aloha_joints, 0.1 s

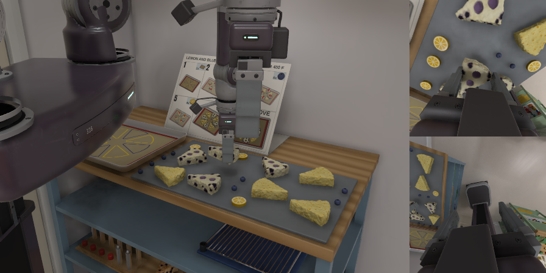R joints -28 12 15 116 0 37 28, 349 -33 325, 0 0 -100, 0 -100 0, 94. L joints 41 53 23 104 0 0 -38, 306 400 69, 0 0 -100, 4 -100 0, 66. Torso joints 880. Base. Camera 342 -503 480, -10 92 -37, 99 11 -1
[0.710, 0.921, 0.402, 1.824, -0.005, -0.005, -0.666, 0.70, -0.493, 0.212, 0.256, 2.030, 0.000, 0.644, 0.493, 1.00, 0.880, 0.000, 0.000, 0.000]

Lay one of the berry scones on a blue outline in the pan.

[0.801, 0.928, 0.382, 1.797, 0.014, 0.036, -0.692, 0.61, -0.495, 0.212, 0.256, 2.030, -0.001, 0.644, 0.496, 1.00, 0.880, 0.000, 0.000, 0.000]
